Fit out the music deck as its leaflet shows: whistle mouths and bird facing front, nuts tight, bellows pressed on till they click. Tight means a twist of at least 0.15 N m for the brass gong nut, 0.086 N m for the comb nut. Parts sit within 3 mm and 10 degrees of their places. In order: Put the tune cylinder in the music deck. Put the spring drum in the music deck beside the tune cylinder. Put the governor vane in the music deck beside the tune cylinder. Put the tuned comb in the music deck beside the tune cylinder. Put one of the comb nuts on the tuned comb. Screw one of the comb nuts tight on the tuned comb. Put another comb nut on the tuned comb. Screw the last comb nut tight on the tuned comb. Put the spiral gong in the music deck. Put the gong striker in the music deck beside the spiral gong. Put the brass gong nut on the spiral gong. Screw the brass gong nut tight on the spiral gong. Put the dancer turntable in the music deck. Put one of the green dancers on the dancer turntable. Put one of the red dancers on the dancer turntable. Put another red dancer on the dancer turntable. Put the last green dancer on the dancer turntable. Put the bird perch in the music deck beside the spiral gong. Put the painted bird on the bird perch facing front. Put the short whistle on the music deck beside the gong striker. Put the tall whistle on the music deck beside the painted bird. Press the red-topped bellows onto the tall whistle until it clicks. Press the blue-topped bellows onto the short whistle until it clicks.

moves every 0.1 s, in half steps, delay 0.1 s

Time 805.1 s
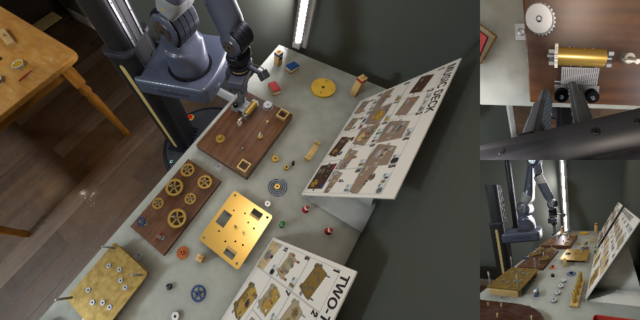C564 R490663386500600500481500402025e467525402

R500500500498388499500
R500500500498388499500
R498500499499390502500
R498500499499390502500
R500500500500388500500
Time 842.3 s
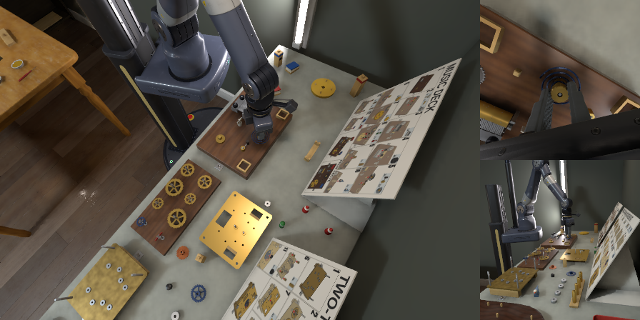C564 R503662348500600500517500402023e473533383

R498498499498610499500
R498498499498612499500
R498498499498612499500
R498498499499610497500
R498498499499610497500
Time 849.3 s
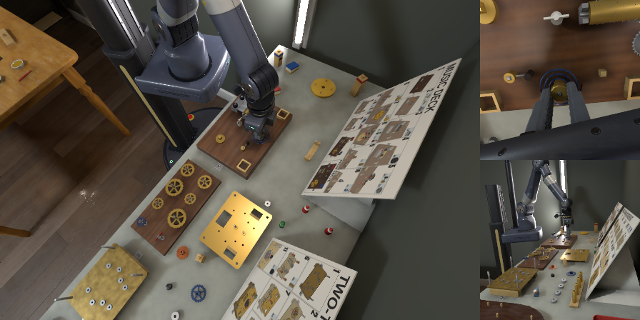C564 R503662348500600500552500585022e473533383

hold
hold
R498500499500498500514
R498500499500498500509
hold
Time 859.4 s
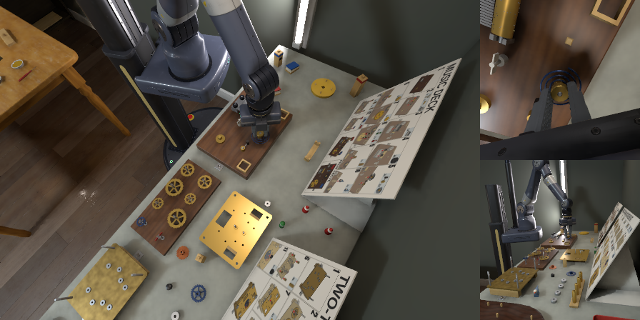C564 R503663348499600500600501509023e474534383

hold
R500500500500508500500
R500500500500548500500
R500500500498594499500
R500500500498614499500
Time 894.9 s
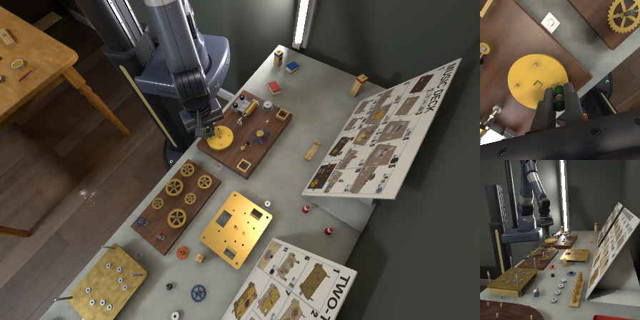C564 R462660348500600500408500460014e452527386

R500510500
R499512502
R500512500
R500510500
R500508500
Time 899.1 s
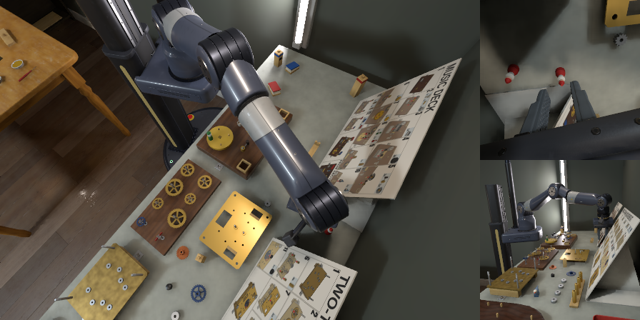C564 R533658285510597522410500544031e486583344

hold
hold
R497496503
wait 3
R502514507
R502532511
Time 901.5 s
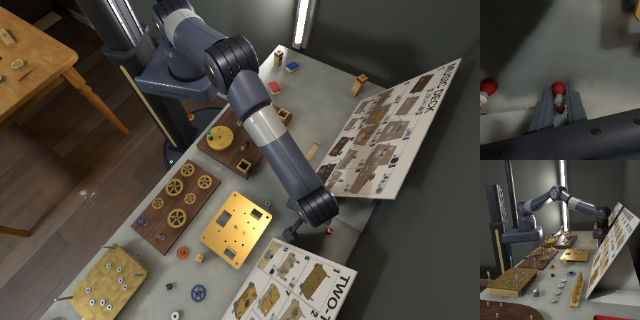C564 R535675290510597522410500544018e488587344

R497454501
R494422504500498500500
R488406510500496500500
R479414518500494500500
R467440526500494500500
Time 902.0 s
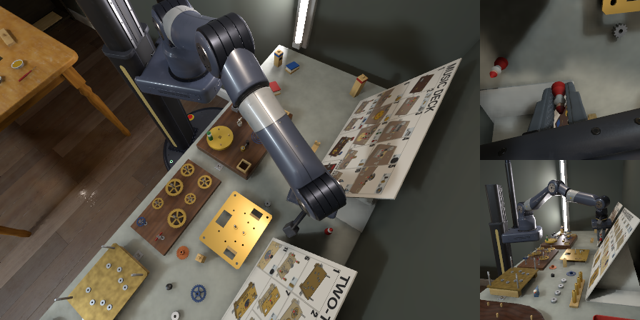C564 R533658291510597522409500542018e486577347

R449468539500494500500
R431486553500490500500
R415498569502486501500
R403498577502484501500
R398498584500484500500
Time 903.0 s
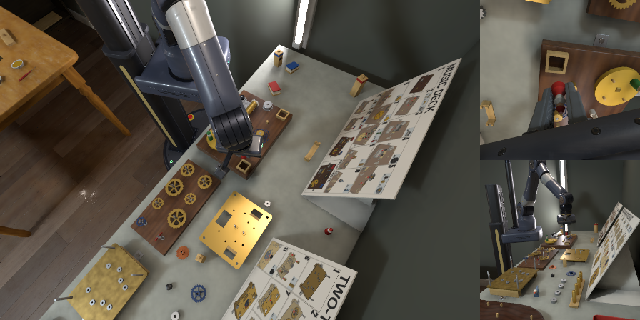C564 R488653328504597523402500518018e464538369

R417508567502490501500
R436518551501492503500
R464528529
R487530512500498500500
R497520503500498500500
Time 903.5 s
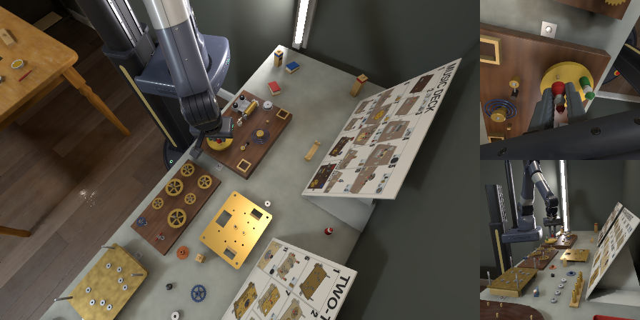C564 R472656342503597524401500511018e456532376

hold
R500500500
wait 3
R500500500
hold
R501500498
hold
hold
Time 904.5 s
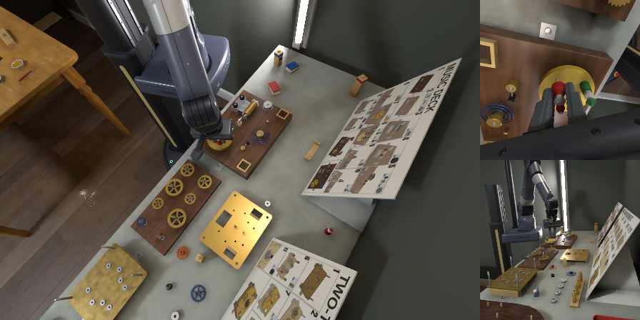C564 R471659342502597524401500510018e456533375

hold
R501502503
R501506503
R501508503
R499510502
R499510502
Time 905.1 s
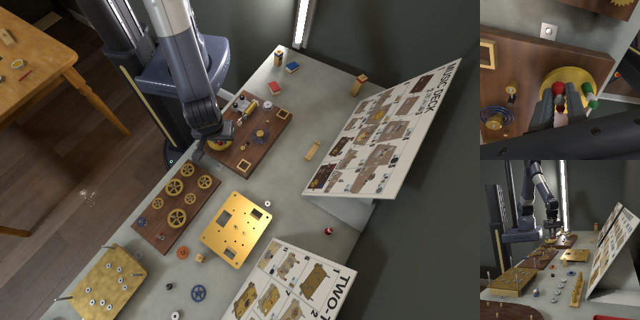C564 R472661342502597524401500510018e457534374

R499510502
R500508500
R500508500
R500506500
hold
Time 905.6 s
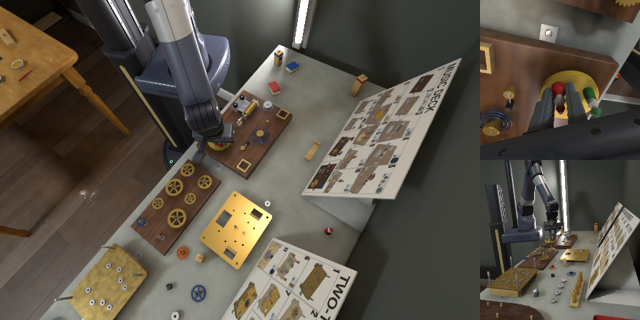C564 R472663342502597524401500510018e457535372

hold
R499500502
hold
R499500502500500500515
R500500500500500500510
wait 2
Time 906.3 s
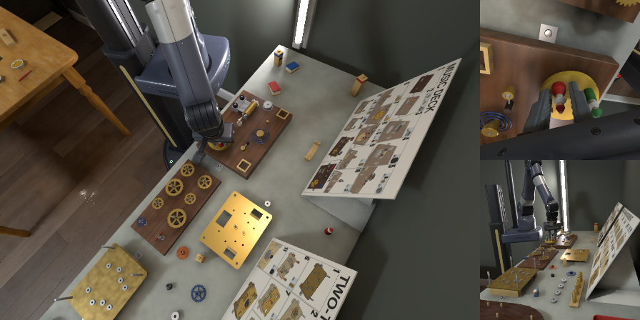C564 R472664342502597524401500510028e457535371

hold
hold
R499482502
R499464502
R499454502
R501450498
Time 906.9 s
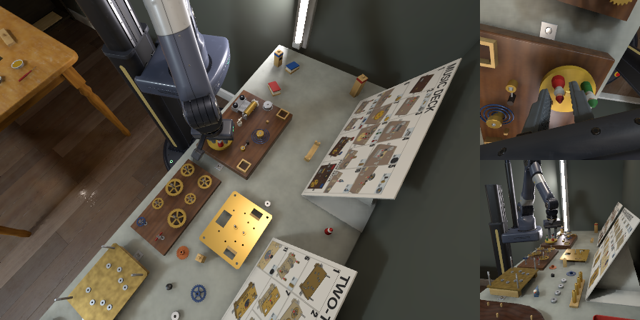C564 R472660342502597524401500510028e456533374

R507442494501492498500
R517438483500482494503
R540444461500470489500
R562456438499458485500
R577474424497448480500
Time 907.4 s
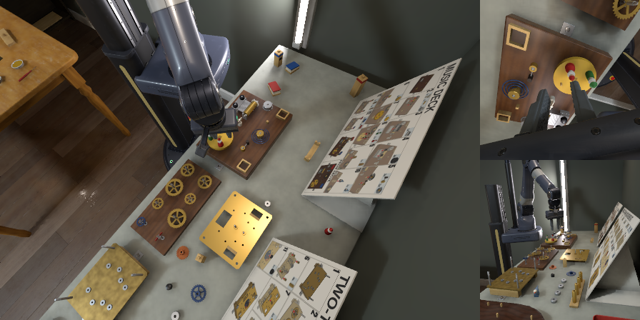C564 R478643336504597524400506493031e455529382

R581488419496442477500
R579496420491440478500
R576500422488442476500
R575500423486440475500
R572500426484442475500
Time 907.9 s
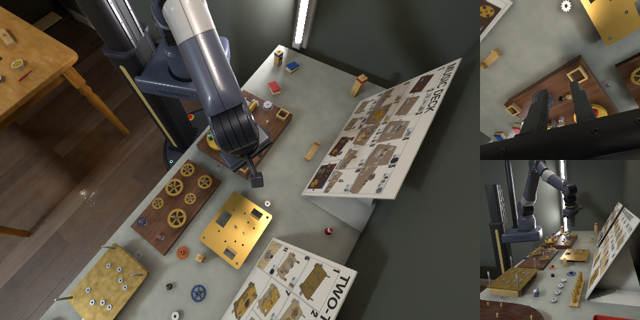C564 R499641314512597521422523442031e463538369

R572500426479444475500
R575500425476444474500
R578500422474444473500
R579498418473446475500
R583498414471450474500
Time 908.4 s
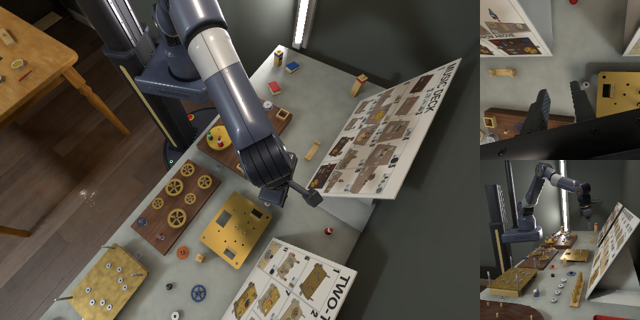C564 R519641293526596512470520407031e471550358

R583500414472456477500
R569508428477466481500
R554518447481476487500
R528526470488486491500
R510528489494494493500
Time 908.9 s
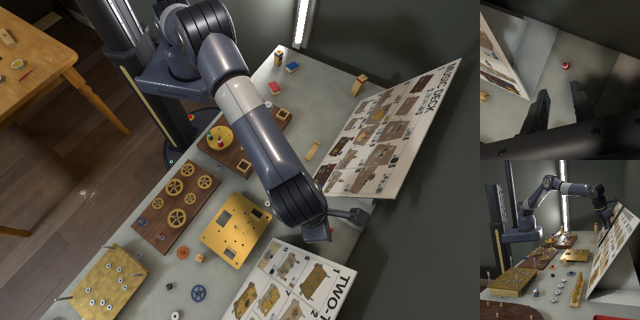C564 R538644274539592504505502400031e478570347

R501516498
R497504501498500499500
hold
hold
hold
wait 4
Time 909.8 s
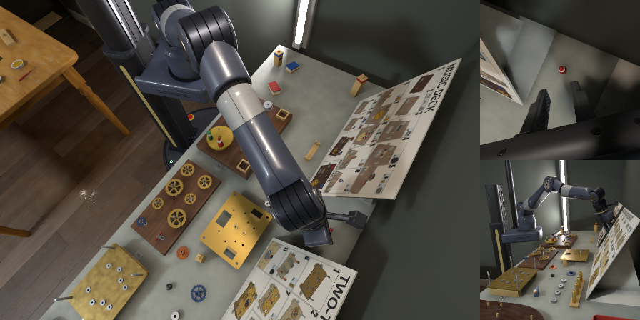C564 R538647273540591503507500400031e479572345

R506516502
R514536503
R521554501
R522560498
R524564498
R525562501
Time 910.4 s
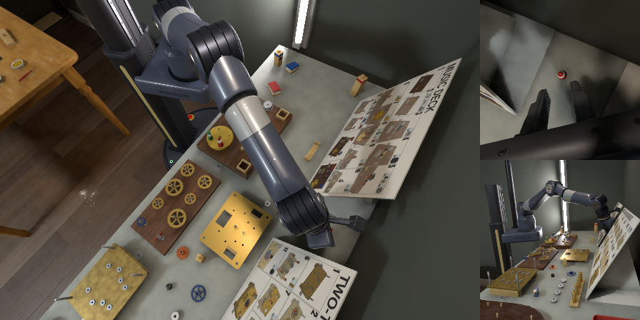C564 R542658273540592503507500400031e482580343

R526560503
R525556503
R518542503
R512526502
R504510501
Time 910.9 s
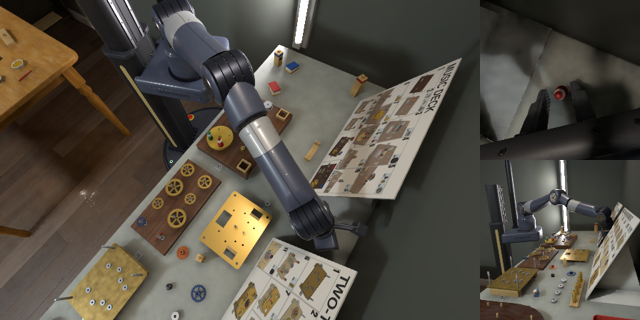C564 R549674273540592503507500400031e486593341

R499502502
hold
R497498501500500500479
hold
hold
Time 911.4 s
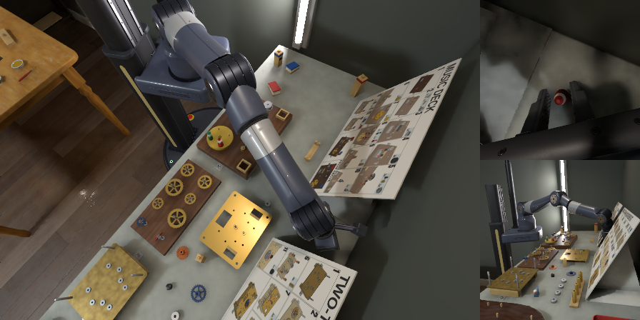C564 R550675273540592503507500400024e487595341

hold
R499498502
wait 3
R499478502
R499456502
R497424503
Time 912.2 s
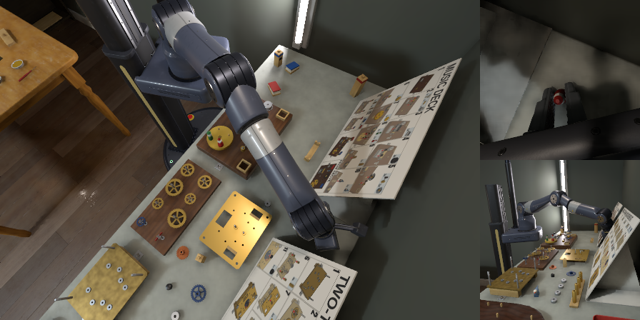C564 R550674273540592503507500400017e487594342

R493404506
R486398510
R477410515
R468440524
R459472536
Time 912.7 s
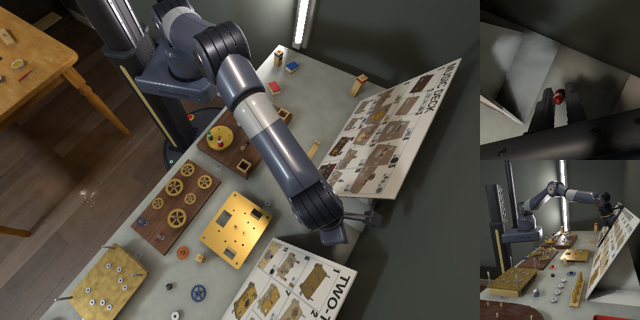C564 R548653274540591503507500400017e484578345

R442490553
R427494571
R416496584
R415500592
R414500594
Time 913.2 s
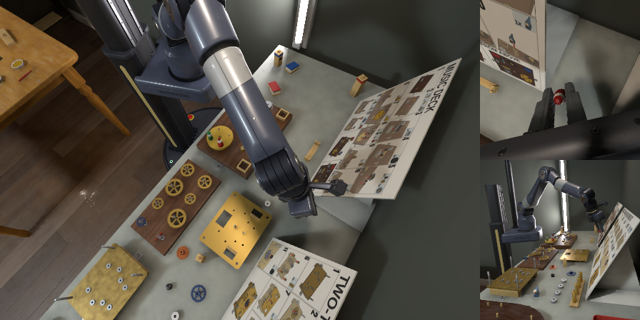C564 R531647290541591502507500400017e474554356

R414500594
R414500594
R412500593
R414500594
R414500594
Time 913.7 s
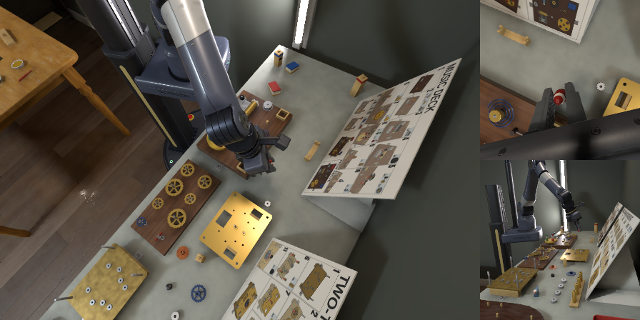C564 R508647316541591502506499400017e461536372

R415500592
R415500592
R414500594
R415500590
R425506581
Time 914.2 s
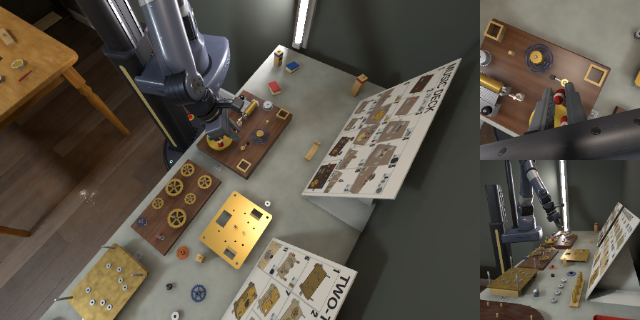C564 R487647339541591502506499400017e449526389

R439514567
R461530541503500503500
R482542519
R493546506
R497540501
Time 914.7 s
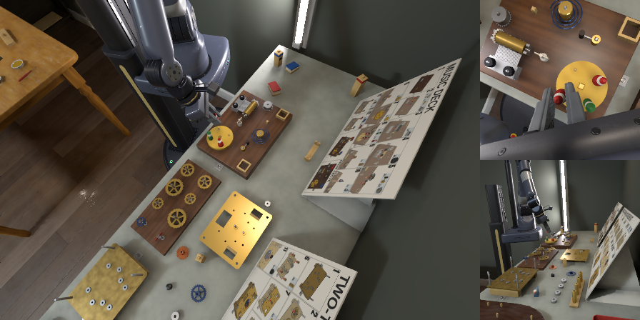C564 R471652356540591503506500400017e445524393

R500522500
R500506500
R500500500
hold
hold
hold
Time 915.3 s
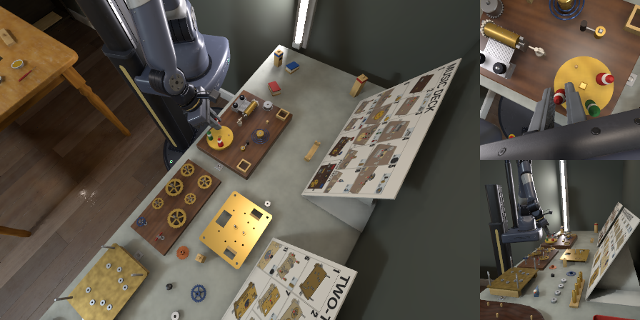C564 R471658356540592503506501400017e445526386

R503500499
hold
hold
R500500500
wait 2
R500502500
R501506498499500497500
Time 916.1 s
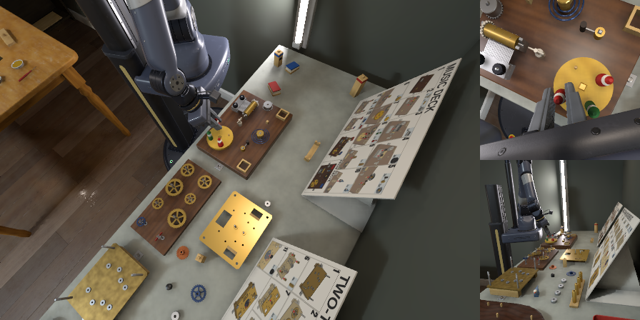C564 R471658356540592503506501400017e445526386

R501510498
R501512498
R500512500
R500510500
R500510500
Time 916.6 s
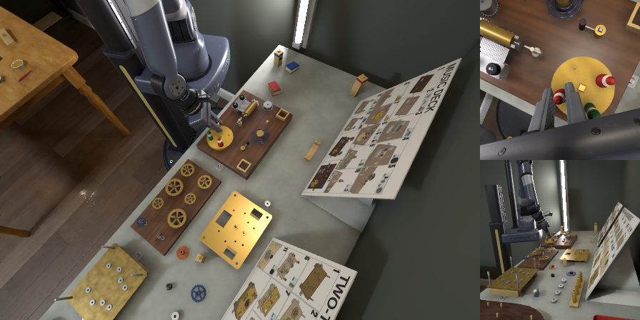C564 R471661356541591503506500400017e445528382

R500510500
R500508500
hold
hold
R500502500500500500514
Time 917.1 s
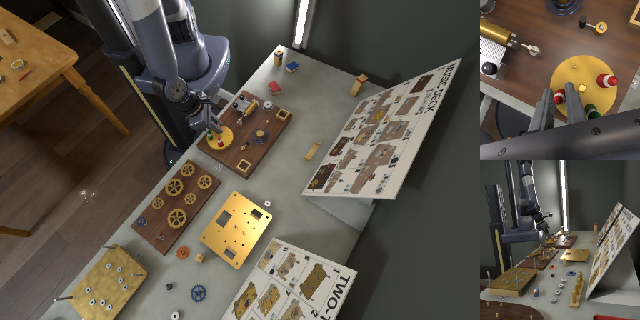C564 R471663356541591503506500400017e445529380

R500502500500500500511
R500502500
hold
hold
hold
R502486501
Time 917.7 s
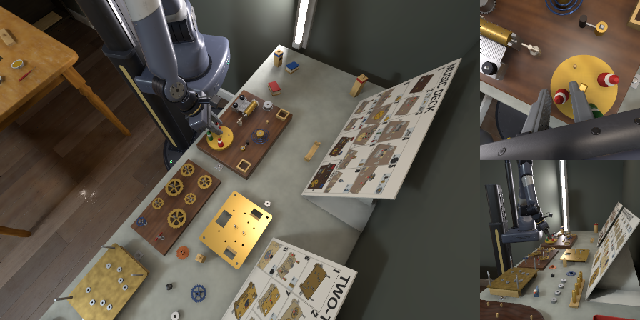C564 R471663356541591502506500400028e445529379

R502472501
R500460500
R500456500
R500452500
R500450500
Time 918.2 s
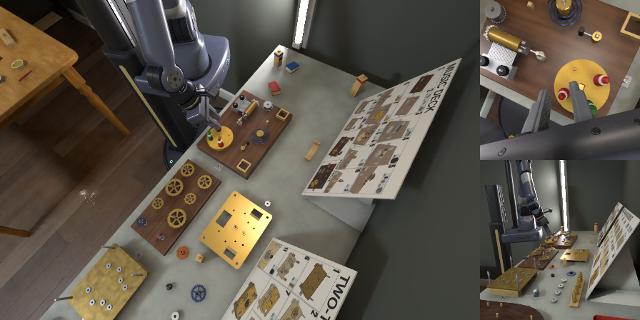C564 R471655356541591503506500400028e445525389

R500454500
R500464500
R500480500
hold
hold
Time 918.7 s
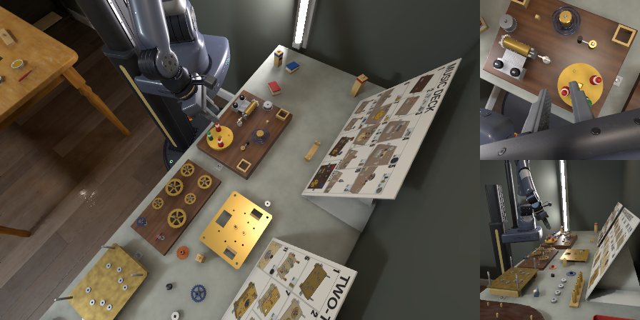C564 R471645356541591503506500400028e444522401

hold
B502504495
B509513482
B516524468
B518528463
B514522471
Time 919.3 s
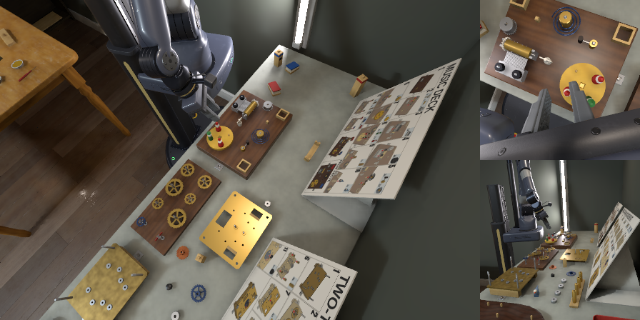C564 R472645357541591501501500400028e447522405

B507510486
hold
R497500497
hold
hold
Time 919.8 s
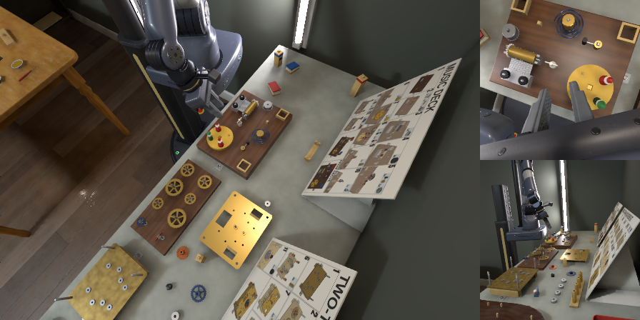C564 R474645360541591498496500400028e452522408

R514488503
R532476505499498502500
R563480513499496504500
R593490520498494506500
R614496525498492506500
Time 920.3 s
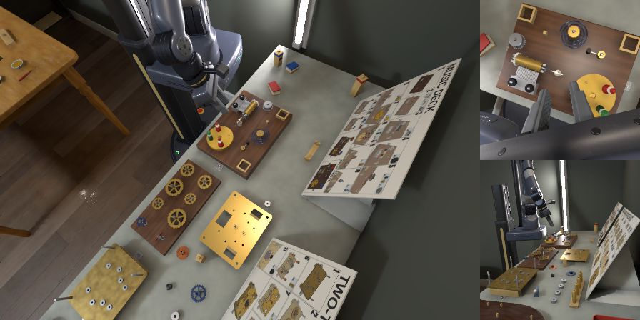C564 R479642361540592499497500400028e454521413

R623498526496490505500
R625500525495490507500
R625500525497488508500
R624500527497488508500
R623500526497488509500
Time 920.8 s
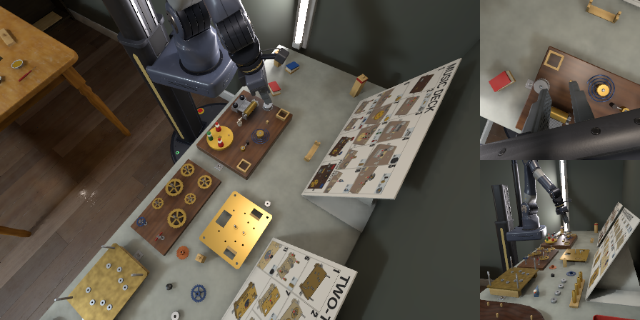C564 R513642368532595499507497400028e463522412

R624500527497486509500
R624500527498486510500
R624500527498488512500
R624500527498488512500
R623502526498486510500
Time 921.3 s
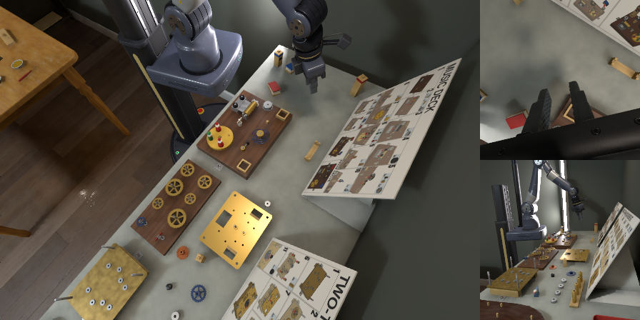C564 R543642374523597500518495402028e482527408

R623502526498486510500
R621500526500488511500
R619500525500488511500
R621500526498488510500
R618500527498490510500
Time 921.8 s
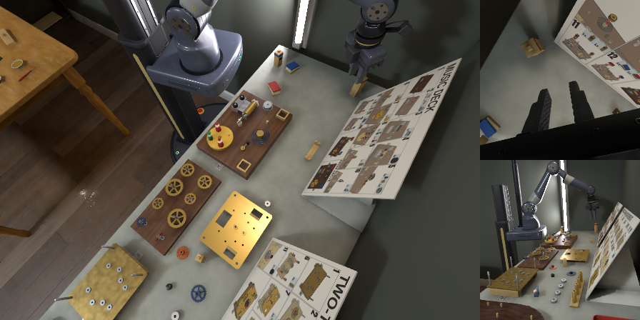C564 R580642382510600500531497405028e506540407

R612500525499492508500
R608500521500492506500
R592504517500494504500
R577512516499496502500
R550522510500498500500
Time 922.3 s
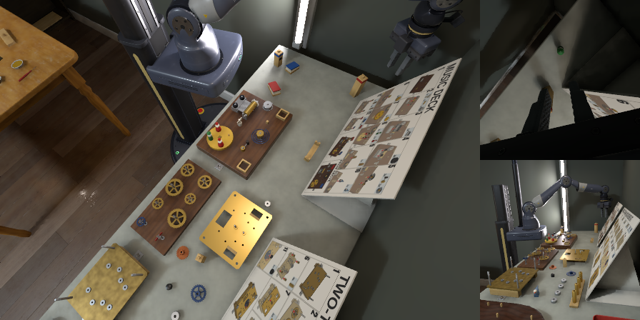C564 R608642387501600500539500408028e530566407

R519528505500498500500
R503520499
hold
R499500497
hold
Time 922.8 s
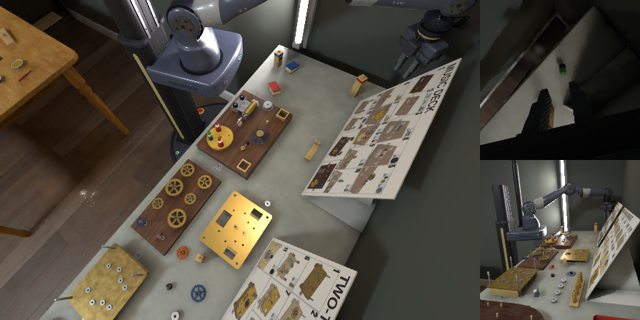C564 R617648389499600500540500409028e535578408

hold
hold
hold
R496496499
hold
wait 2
